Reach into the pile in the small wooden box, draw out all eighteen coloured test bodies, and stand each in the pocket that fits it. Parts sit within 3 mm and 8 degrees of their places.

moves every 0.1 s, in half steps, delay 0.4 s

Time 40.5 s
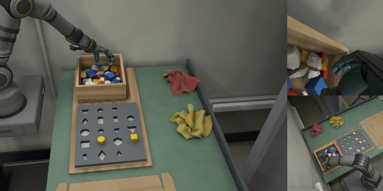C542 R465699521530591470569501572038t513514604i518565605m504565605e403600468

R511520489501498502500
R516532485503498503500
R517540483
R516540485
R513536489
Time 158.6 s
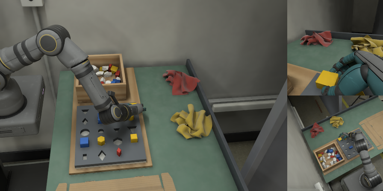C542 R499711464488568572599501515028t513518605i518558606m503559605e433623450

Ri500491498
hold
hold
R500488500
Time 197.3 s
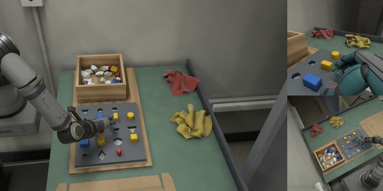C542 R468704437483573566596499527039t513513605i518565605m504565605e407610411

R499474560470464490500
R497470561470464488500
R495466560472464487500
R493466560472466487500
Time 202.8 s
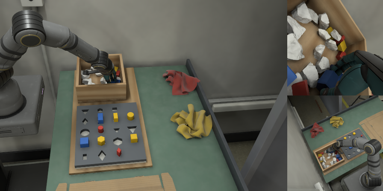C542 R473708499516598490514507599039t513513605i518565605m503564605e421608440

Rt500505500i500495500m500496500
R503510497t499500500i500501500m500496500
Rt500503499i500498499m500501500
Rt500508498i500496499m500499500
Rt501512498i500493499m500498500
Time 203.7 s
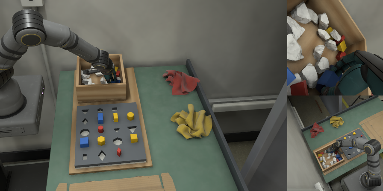C542 R473708499515598490514508599033t513517604i518562605m504562604e420608440

R500502496
R500492496
R498472494
R497448493
R498420494t501508499i500494499
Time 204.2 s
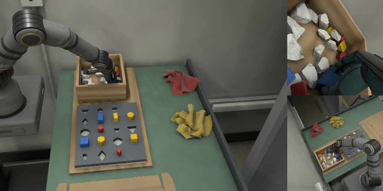C542 R473708499515598490514508599032t513518604i518562605m504562604e420608440

R505404492499502498500t501507499i500495499m500498500
R518400480497506493500
R532404465495510487500
R545414444496516482500m500498499
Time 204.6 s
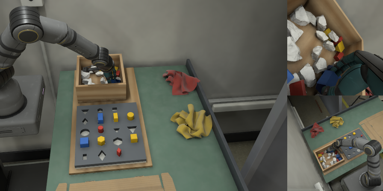C542 R473704498515598488514510599032t513518605i517562605m504562605e418605441

R552424427495522481500
R557434412498528484500
R556446404501532487500
R553466397506534493500
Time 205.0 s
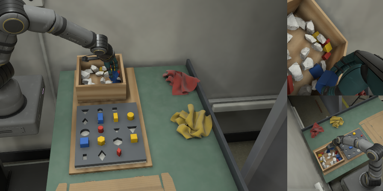C542 R476689495518597486518510598032t513517605i518562605m504562605e409599442

R549486392510536498500
R540506386512538504500
R533520383514538508500
R523538380515538511500
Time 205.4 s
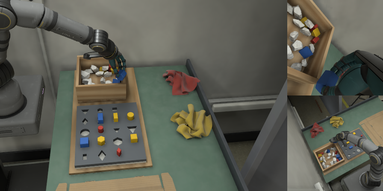C542 R484679482524595483532509594032t513517605i518562605m504562605e402596442

R514550379516538513500
R506562386516538515500
R502566392516536515500
R499572400516534515500
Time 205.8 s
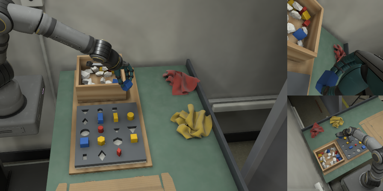C542 R490679467520597484548504588032t513517605i518562605m504562605e402596438

R498576404514532514500
R496576422511526511500
R494572445507518508500
R494558468
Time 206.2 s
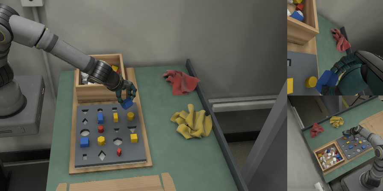C542 R491689448509599491566501575032t513517605i518562605m504562605e405599430

R496544484
R498526494
R499514498
hold
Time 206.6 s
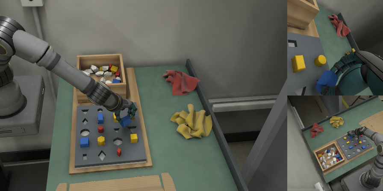C542 R491700436502600496575501566032t513517605i518562605m504562605e409605423

hold
hold
hold
R501502502
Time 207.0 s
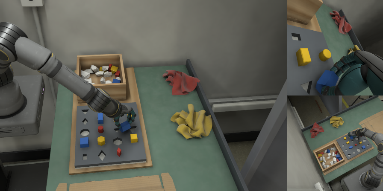C542 R490705435501600496576501565032t513517605i518562605m504562605e411607420

R501504502499500498500t499507498
R501506504
R501508502499500496500
R499506503
hold
Rt501507499
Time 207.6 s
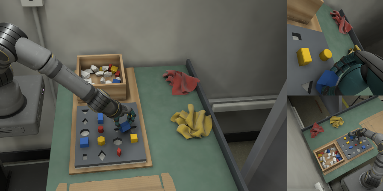C542 R490705435502600496576501565032t513517604i518562605m504562605e411608419

hold
hold
hold
Rt501505500i500496500
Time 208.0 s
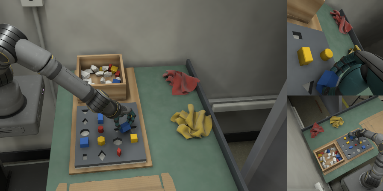C542 R490706436503600496576500565032t512517604i518562605m504562605e411608418

Rt500502500i500499500m500499500
Rt500499500i500501500m500501500
Ri500502500m500502500
Rt500498500i500502500m500503500
Rt500498500i500503500m500503500
Rt500497500i500503500m500503500
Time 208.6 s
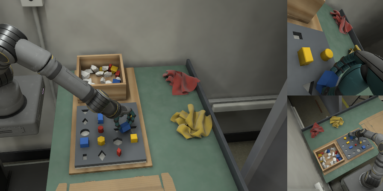C542 R490706436503600496576500565033t512516604i518562606m504562605e411608418

hold
hold
Rt501499500i500501500
Rt501499500
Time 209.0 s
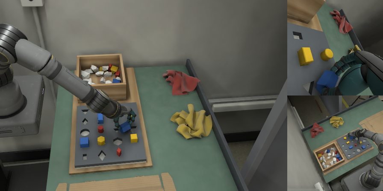C542 R490706436503600496576500565038t512514604i518565606m504565605e411608418

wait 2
R502494499
R504486499
R504478499
R502474499502498499500
R499478498502490495500
R499482496505482490500
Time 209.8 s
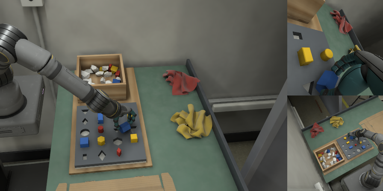C542 R490706436503600496576500565042t513512604i518567605m504567605e411608419

R498490494507472485500
R497494493510466481500
R499496492512462481500
R499496492511460479500
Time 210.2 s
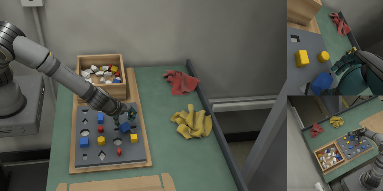C542 R490702436505600496574499567042t513512604i518567605m504567605e410607419

R499498492511460479500
R501500491510460477500
R499500492512460476500
R498500490512458476500
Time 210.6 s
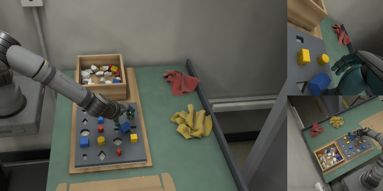C542 R490701435514599503561489578042t513512604i518567605m504567605e408609413

R498500490513458478500
R498502490511458479500
R501504491511460479500
R498504490511460479500
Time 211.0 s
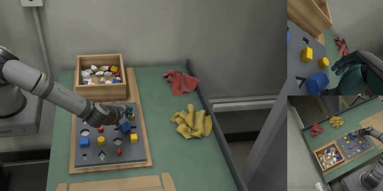C542 R490701434524596513541478589042t513512604i518567605m504567605e407615405

R498504490511460479500
R498504490511460479500
R499504492510458477500
R499504492512458476500
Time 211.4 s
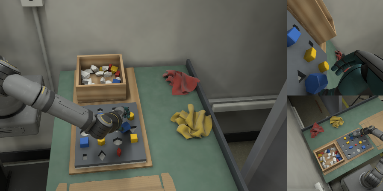C542 R491701433531592525517469593042t513512604i518567605m504567605e408623400

R499504492510458477500
R501504491511460479500
R502504493511460479500
R504504494511460479500
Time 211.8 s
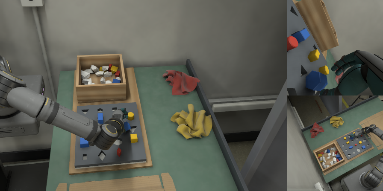C542 R490702432535586537493463593042t513512604i518567605m504567605e411631397

R502504495511460479500
R502506495511460479500
R499512496509468484500
R497518499506478487500
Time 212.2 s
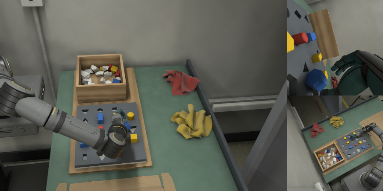C542 R491702431535579550468460586042t513512604i518567605m504567605e415639397

R493524505
R491526505
R490526508
R492524507
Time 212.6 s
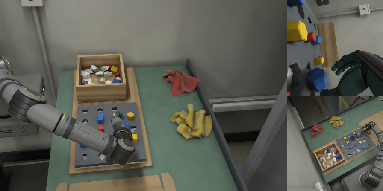C542 R491703430532572561448459575042t513512604i518567605m504567605e421648400

R496516506
hold
hold
hold
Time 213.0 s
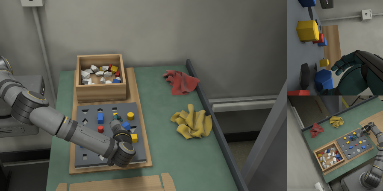C542 R489707431532571563444460573042t513512604i518567605m504567605e422651400

hold
R499502503498498501500
R498504505
hold
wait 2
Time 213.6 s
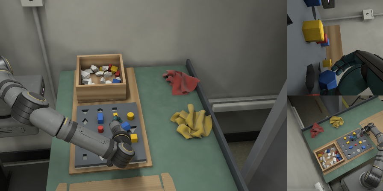C542 R489708432532571563444460573042t513512604i518567605m504567605e422652400

hold
R500500500t500505500i500495500m500495500
hold
Rt500505500i500495500m500495500
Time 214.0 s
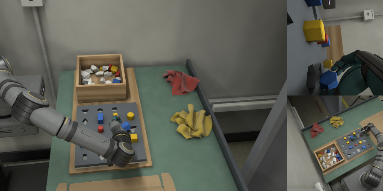C542 R489709432531571563444461573042t513512604i518567605m504567605e422652400

Rt500504500i500494500m500495500
Rt500504500i500494500m500495500
Rt500499500i500499500m500495500
Rt500501500i500498499m500500499
Rt500506499i500495499m500500499
Rt501512498i500493498m500499499
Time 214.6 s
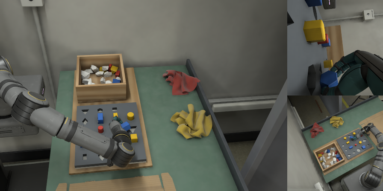C542 R489709432531571563444461573031t513517604i518561606m504560605e422652400

Rt501512498i500493499m500498500
Ri500492499m500497500
Rm500496499
Ri499492498
R500494500
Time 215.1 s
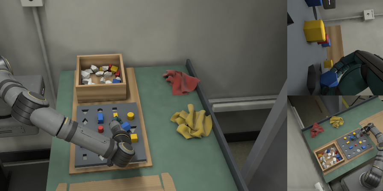C542 R489709432531571563444461573030t513517604i518559605m504560605e422652400

R503484501
R503472501499500503500
R502462499500502504500
R500462500498506511500
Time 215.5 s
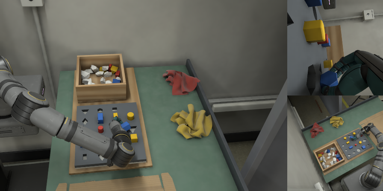C542 R489709432531571563444461573029t513518604i518559606m503559605e422652400

R498468501495510521500
R496478501492514531500
R496484501493518537500
R496488501492522541500
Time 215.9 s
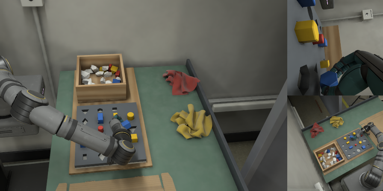C542 R489706432531572562444460573029t513518604i517559605m503559605e422650400

R498490501492524541500
R497492499492524541500
R497492499494524541500
R497492497493526539500
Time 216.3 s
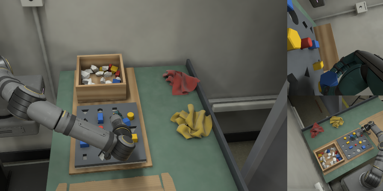C542 R488702432525577558455456578029t513518604i517559605m503559605e421646400

R497492499493526539500
R497492497493526539500
R497494497495526538500
R497494497497528537500
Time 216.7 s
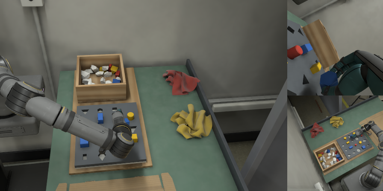C542 R487701432514584552476452584029t513518604i517559605m503559605e421642400

R496494495497530537500
R498494494497530537500
R500494494499530537500
R502494493499530537500
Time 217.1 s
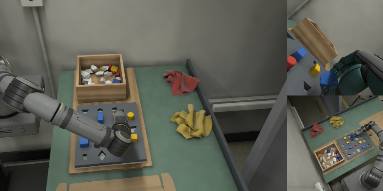C542 R486700431503587548498452588029t513518604i517559605m503559605e420639401

R501496491501530536500
R500498489501530536500
R500498489501530536500
R500498487502532533500
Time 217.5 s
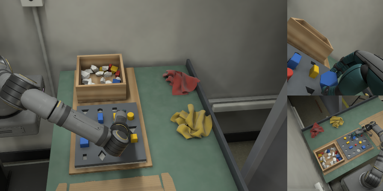C542 R486699431493588547521455587029t513518604i517559605m503559605e419636401

R500500489502532533500
R498500488504532533500
R499500485504532533500
R498502484504534533500
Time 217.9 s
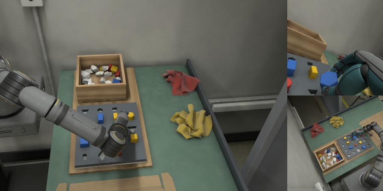C542 R485699429483585550543461581029t513518604i517559605m503559605e418633401

R500502483504534533500
R500502483506534534500
R502502482506536534500
R502502482508536533500
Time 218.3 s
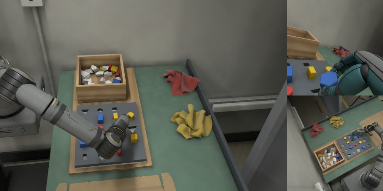C542 R485699428477581554562469572029t513518604i517559605m503559605e416631401

R502500482508536531500
R501500480507536529500
R500500478507536529500
R502504478508534527500
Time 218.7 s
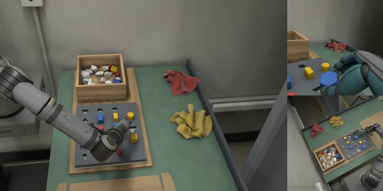C542 R485699425474575561579480558029t513518604i517559605m503559605e415629401

R503510480507532525500
R503518484505524519500
R501522491503516514500
R500522496
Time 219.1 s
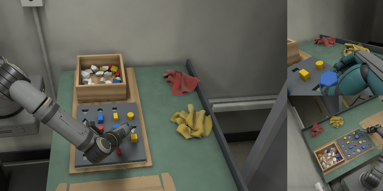C542 R485699423474568569591493541029t513518604i517559605m503559605e413627401

hold
hold
hold
hold
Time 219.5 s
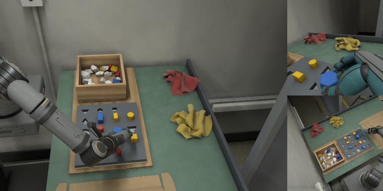C542 R485700420477563574596502527029t513518604i517559605m503559605e413627401

R500504500
R500508500
R500514500501500497500
R502516499501502497500
R501516497
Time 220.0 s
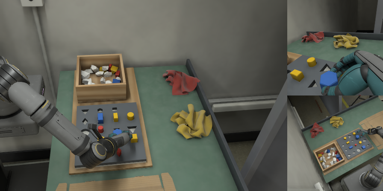C542 R485702420477562575597504526029t513518604i517559605m503559605e413628400

R501512497
R500508500
R500504500
hold
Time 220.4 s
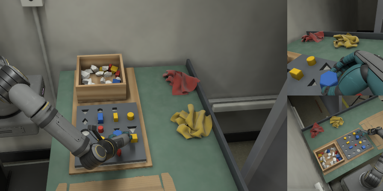C542 R485704420478562575597503526029t513518604i517559605m503559605e413629400

hold
hold
R500502500
R500504500498500501500
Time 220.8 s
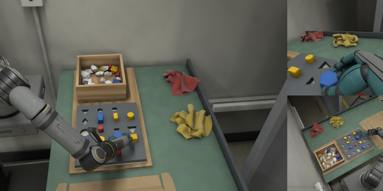C542 R485706420479562575597503525029t513518604i517559605m503559605e413630399

R501508502
R501510502
R501514502
R501514502
R501514502
R501510502
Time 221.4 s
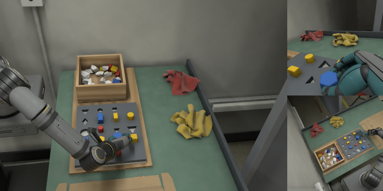C542 R485707419479562575597503525029t513518604i517559605m503559605e413630399

R502506499
hold
hold
R500500500
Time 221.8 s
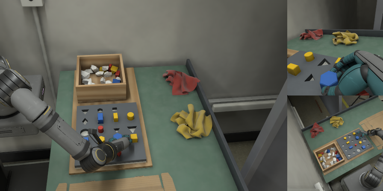C542 R485709420479563575597503525029t513518604i517559605m503559605e414631399

hold
Rt501511498m500498500
Rt500509498i500495499
Rt500503500i500498500m500499500
Rt500499500i500501500m500500499
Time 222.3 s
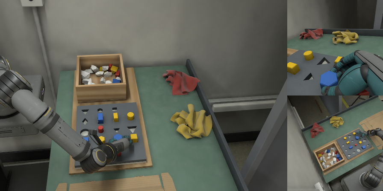C542 R486710420479563575597503525029t513518604i517559605m503559605e414632399

Rt500498500i500501500m500501500
Rt500498500i500502500m500502500
Rt501498500i500502500m500503500
Rt501496500i500506500m500505500
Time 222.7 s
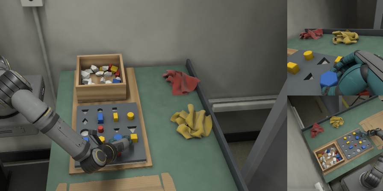C542 R486710420479563575597503525030t512517605i517560606m503559605e414632399

Rt500497500i500505500
Rt500498500m500503500
hold
Rm500501500
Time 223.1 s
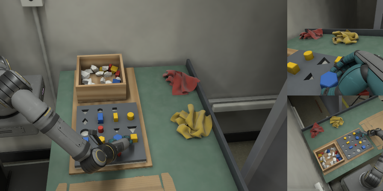C542 R486710420479563575597503525035t513515605i517562606m503562605e414632399

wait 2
R499472509494498500500
R501446519487494500500
R500438534479488501500
R501450542474486504500
R501472536478488504500
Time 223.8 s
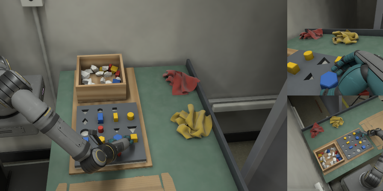C542 R486710420479563575597503525041t513512605i517566606m503566605e414632399

R500486523
R500494511494496500500
hold
hold
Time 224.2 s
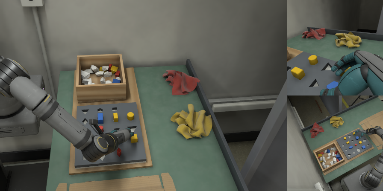C542 R485702423475569568596506529041t513512605i517566606m503566605e413624403

hold
R499492520487494500500t500503500i500497500m500497500
R495484538475486501500t500509500i500491500m500492500
R493478554461480500500t500512500i500487500m500488500
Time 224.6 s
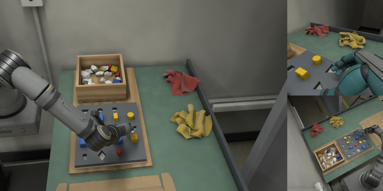C542 R485701426472573563594509532041t513512605i517566606m503566605e414620406

R491476557457478499500t500502500i500498500m500499500
R491474555456478495500t500506499i500496499m500498500
R489474556457478495500t500503500i500497500m500496500
R488474554458478490500i500495500m500495500
